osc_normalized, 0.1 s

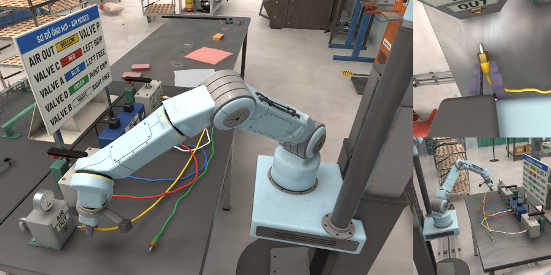R 582 383 69, 27 1 -96, 5 -100 0, 13. Base. Camera 199 798 692, 16 -80 -58, -98 -20 0

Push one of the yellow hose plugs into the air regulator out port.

[0.047, 0.006, -0.023, -0.001, 0.000, -0.024, 1.00, 0.000, 0.000, 0.000]
